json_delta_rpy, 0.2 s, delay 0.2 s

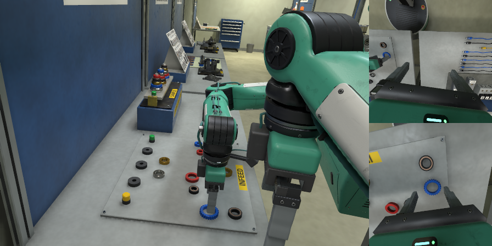R 422 83 46, 0 -1 -100, -16 99 -1, 69. L 320 389 293, 0 -1 -100, 0 100 -1, 110. Camera 379 703 537, 19 -90 -40, -97 -24 7

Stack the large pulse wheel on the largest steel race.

{"right": {"position": {"x": 0.1, "y": 0.4, "z": -1.5}, "grip": 0.64}, "left": {"position": {"x": -0.1, "y": 0.0, "z": 0.0}}}
